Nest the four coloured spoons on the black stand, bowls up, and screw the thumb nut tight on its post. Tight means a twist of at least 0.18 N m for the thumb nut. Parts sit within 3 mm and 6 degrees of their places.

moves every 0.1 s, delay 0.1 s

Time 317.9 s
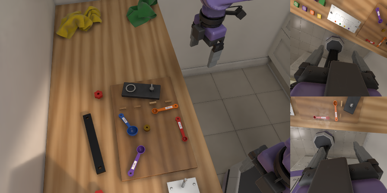C555 R541644391499600501457499590094e619568366 L554631280500600500458500591094e634587261

hold
B504500506
B515500521
R499500498 L499501498 B528501540
B538502553
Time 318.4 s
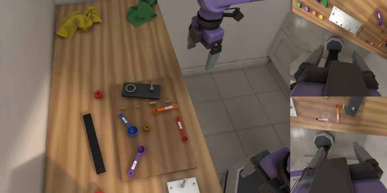C555 R536644385498600500454499589094e616568364 L554630275500600499455500589094e634587259

R494502492 L495504492 B540502556
B535502548
B523501532
R506497506 B510500512
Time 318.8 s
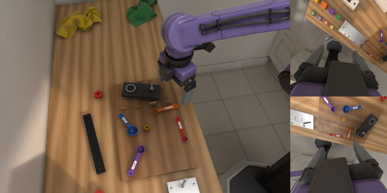C555 R514645352499600501441499581094e598568347 L548632247501600501442500581094e632586246

R507497509 L506495509
hold
hold
hold
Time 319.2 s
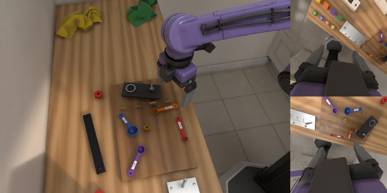C555 R515644354498600500441499580094e595568344 L550630248500600500441500581094e631586244

R498501496
hold
hold
hold
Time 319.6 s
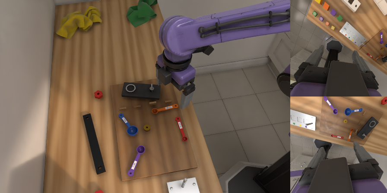C555 R514644352499600500440499580094e595568344 L549631247500600500441500581094e631586244

hold
hold
hold
L500500500
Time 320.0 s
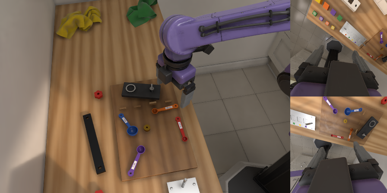C555 R514644353499600500440499580094e595568344 L549631247500600500441500581094e631586244

R500500501500500500460
R494508502499493501460e492502497
R484520504499484501460e481505494
R474534507498473502473e467510491 L500500499
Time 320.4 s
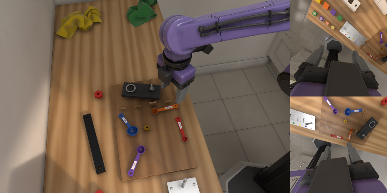C555 R513646353498600500436499577046e593569344 L549630247500600500441500581094e631587244

R465545510497464503500e456514495
R459552513496458503500e448516508
R456555517496454503500e443518523
R454556517496453503500e440523534
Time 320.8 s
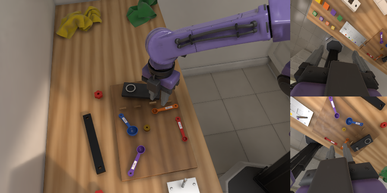C555 R503659356497600496414500550028e583572343 L549631247500600500441500581094e631586244

R453557516495452503500e440529539
R453557514495453502500
R454557514495453501500
R456557513495454501500
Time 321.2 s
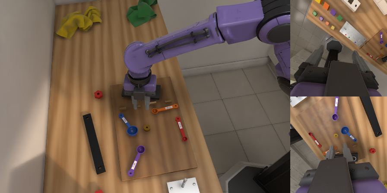C555 R489676361500599489400500501028e564580354 L549631247500600500441500581094e631586244

R458555513495455501500
R464550511495461500500
R472543509496469500500
R482530506498480501500
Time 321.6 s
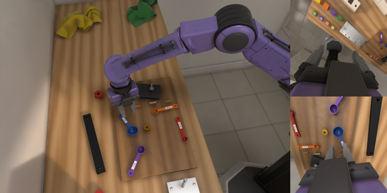C555 R476693364507599485410500456028e547597365 L549631247500600500441500581094e632586244

hold
R496506501
hold
L501500500
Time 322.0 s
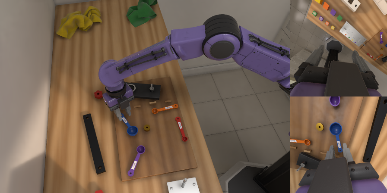C555 R473699365508599485416499445028e542606368 L549631247500600500441500581094e631586244

hold
R500501500
R500505500
R501512500
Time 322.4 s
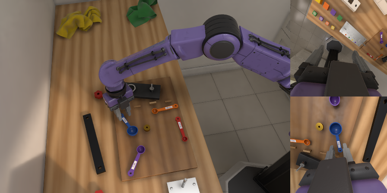C555 R473699365508599485416499445028e542606368 L549631247500600500441500581094e631586244

R501518500
R500520500
R499519500
R499515500
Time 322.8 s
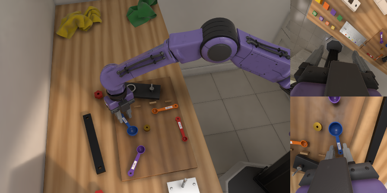C555 R473704366508599485416499445028e541608368 L549631247500600500441500581094e631586244

R499511501
R500508501
R500506500
hold
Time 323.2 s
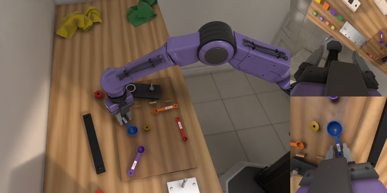C555 R472708366508599485416499445028e540611368 L549631247500600500441500581094e631586244

R500503499
hold
hold
hold
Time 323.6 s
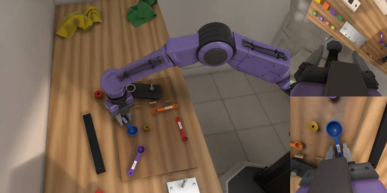C555 R472709365508599485416499445028e540611367 L549631247500600500441500581094e631586244

R501500500500500500472
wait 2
R500499500
hold
R501493501500502500500
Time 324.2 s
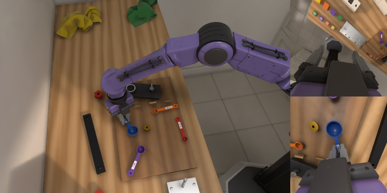C555 R473709366508599485416499445014e540611368 L549631247500600500441500581094e631586244

R502485503500506500500
R504480508501516500500
R507479513502527500500
R511482519503540500500
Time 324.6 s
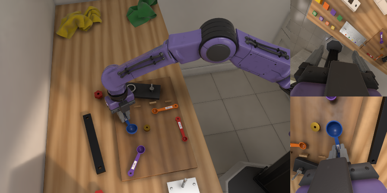C555 R473705367507599485412499453014e541609368 L549631247500600500441500581094e631587244

R514484524503549500500
R516485528504556500500
R517485530504558500500e515474486
R518485532505560499500
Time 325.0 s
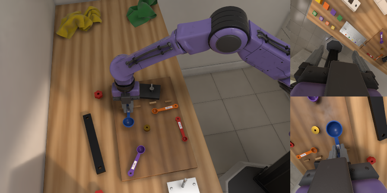C555 R477700374499599487400499503014e546600368 L549631247500600500441500581094e631587244

R519485533504560498500
R519485533504560498500
R519486533504560497500
R519487534503560496500e505495482
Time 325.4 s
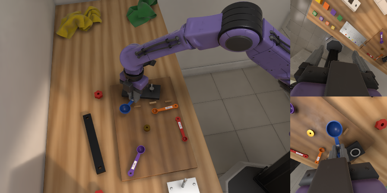C555 R484695385494600495428499569014e550593361 L549631247500600500441500581094e631586244

R518487533503560496500
R517488531502557496500
R517490527501553496500
R516493524501543497500
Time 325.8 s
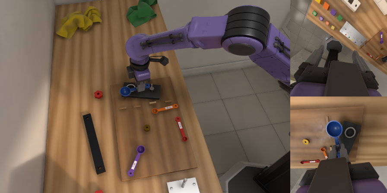C555 R489691395497600500482499598014e551592357 L549631247500600500441500581094e631587244

R514495519500532498500
R509499513500520498500
R505503507500510499500
R502506503
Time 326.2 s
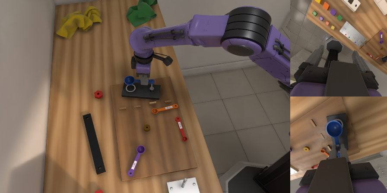C555 R493690400499600501510499599014e551592357 L549631247500600500441500581094e631587244

R501506501
R501505501
R501504501
hold
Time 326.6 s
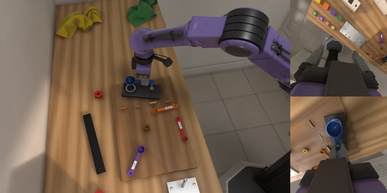C555 R493692401499600501511499599014e550593357 L549631247500600500441500581094e631587244

R500502500
hold
hold
hold
hold
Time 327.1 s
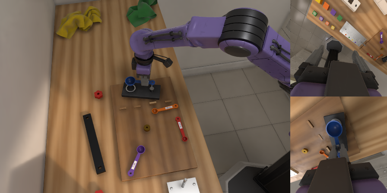C555 R493693401499600501511499599014e550593357 L549631247500600500441500581094e631587244

R500501501498501500500
R500503501496501500500
R499505502496501500500
R499505501497501500500
R499504501
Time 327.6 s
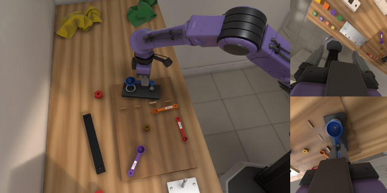C555 R493693401499600498512502599014e550594359 L549631247500600500441500581094e631587244

R500503500
R500502499
R500502499
R500503500
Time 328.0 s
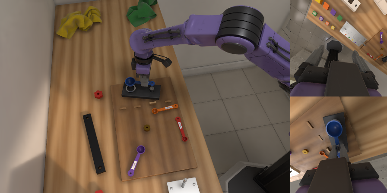C555 R493695401499600497513503599014e549594361 L549631247500600500441500581094e631587244

R500505500e497504498
R500507500
R500508499
R501508500
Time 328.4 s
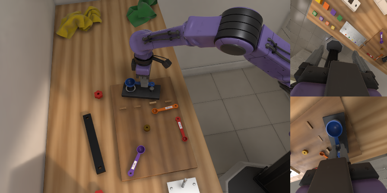C555 R493696401499600497513503599014e548595360 L549631247500600500441500581094e631587244

R501508500
R501508501
R501508501
R501507500
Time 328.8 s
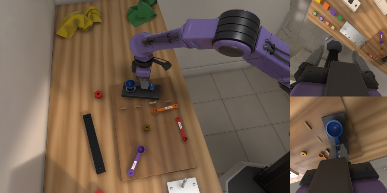C555 R493699401499600497513503599014e548596360 L549631247500600500441500581094e631587244

R501507500
R502508500
R502507500
hold
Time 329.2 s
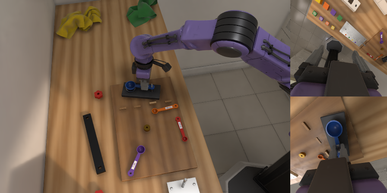C555 R493701401499600497513503599014e547598361 L549631247500600500441500581094e631587244

hold
hold
hold
R501500500500500500514
hold
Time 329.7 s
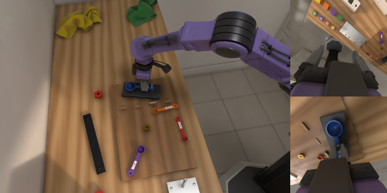C555 R493702401499600497513503599014e547598361 L549631247500600500441500581094e631587244

R501500500
hold
R500495499500501500500
R501483498500504500500
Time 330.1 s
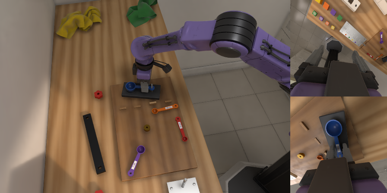C555 R493702401499600497513503599028e547598361 L549631247500600500441500581094e631587244

R500471492500511500500
R498464477501522500500
R495468460501532500500e514487459
R493481442502539501500e512495448
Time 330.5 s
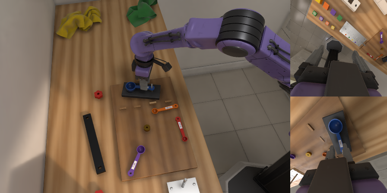C555 R493694398498600498526503596028e549595358 L549631247500600500441500581094e631587244

R491495432502543501500e511503443
R490504428502544500500e510510444
R490507428502545500500e510514446
R491506427502545500500e512516448
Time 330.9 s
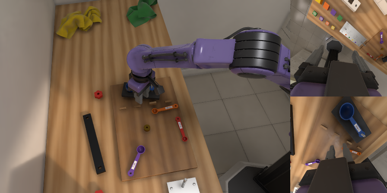C555 R490692377497600501566501575028e553594341 L549631247500600500441500581094e631587244

R492506426502546501500e514518450
R492507427503546501500
R492509427503546500500
R491509428503546500500
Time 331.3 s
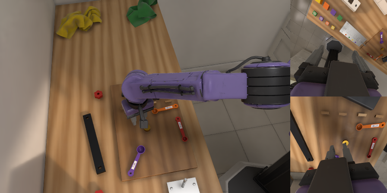C555 R487693355498600506594500535028e556599325 L549631247500600500441500581094e631586244

R492509429503545500500
R493506430503544500500
R495506435503540500500
R497509447502533500500e501523485
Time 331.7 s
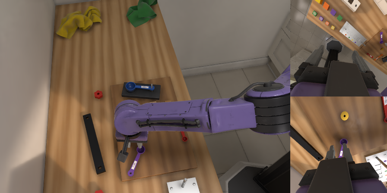C555 R484696333502600509599499488028e559607316 L549631247500600500441500581094e631586244

R498512463501524500500
R499510479
R499505491500507500500
R500502497
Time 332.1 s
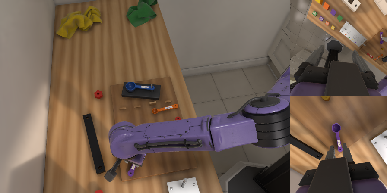C555 R483699321505599510593499463028e559613312 L549631247500600500441500581094e631587244

hold
hold
hold
R499507501
R499515501
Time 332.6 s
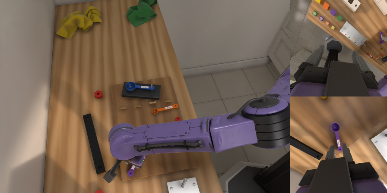C555 R483699320505599510592499462028e559614312 L549631247500600500441500581094e631587244

R499520502
R500521502
R500518501
R501515500
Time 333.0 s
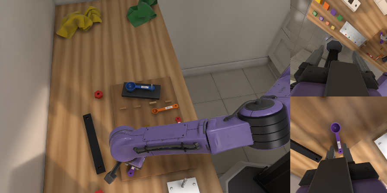C555 R482704321505599510592499462028e557616312 L549631247500600500441500581094e631587244

R501511500
R501508500
R501505500
R501504500
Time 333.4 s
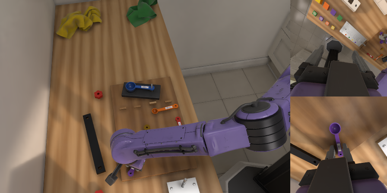C555 R483708321505599510592499462028e556618312 L549631247500600500441500581094e631587244

hold
hold
hold
hold
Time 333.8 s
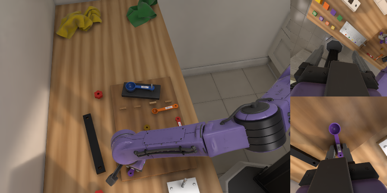C555 R483710321505599510592499462028e556619312 L549631247500600500441500581094e631587244

R500500500500500500472
hold
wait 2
R500495503500498500500
R500485508500495500500
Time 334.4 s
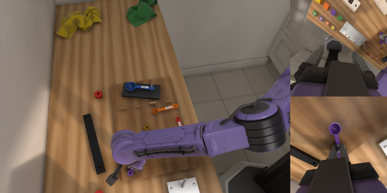C555 R483710321505599510592499462014e556619312 L549631247500600500441500581094e631587244

R501477520499487500500
R503475535498477500500e505477506
R506478550498467500500
R509482561498460500500
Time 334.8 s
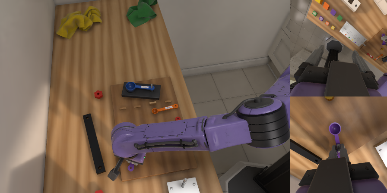C555 R483704326504599510596499472014e557614313 L549631247500600500441500581094e631587244

R510485568498455500500
R510488570498453500500
R510489570498453499500e491475532
R511488571498453499500e490477536
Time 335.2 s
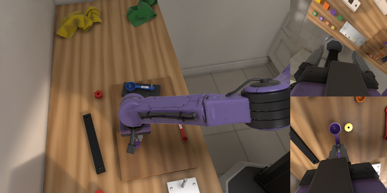C555 R486699345499600507599499517014e557605319 L549631247500600500441500581094e631586244

R511486571498453498500
R511484570498452498500
R510485569499452498500
R509486569499452498500
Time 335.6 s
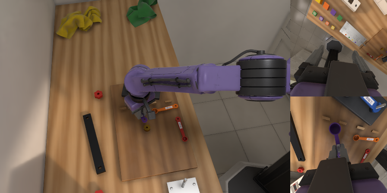C555 R489695367498600504578499563014e554598331 L549631247500600500441500581094e631586244

R509488568499454498500e492488549
R509490564499456498500e493492547
R509494557500463498500
R507497546500471499500
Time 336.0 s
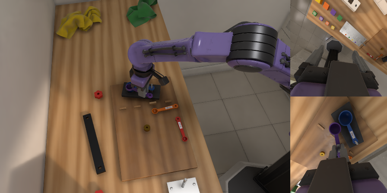C555 R492691389498600501538499592014e552593347 L549631247500600500441500581094e631586244

R505501532500481499500
R503504517
R501506506
R501506501501498500500
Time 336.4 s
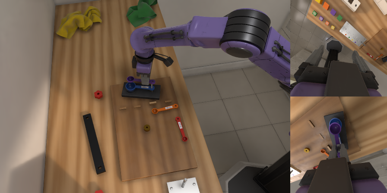C555 R494691401499600500513500599014e550593356 L549631247500600500441500581094e631586244

R501505500
R501504500
R501503500
hold
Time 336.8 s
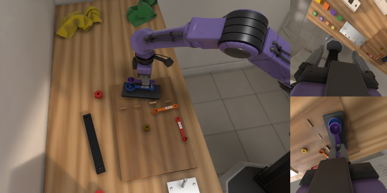C555 R494693401500600501511499599014e550594356 L549631247500600500441500581094e631586244

hold
hold
hold
R499500500502500500500
R497501499505498500500
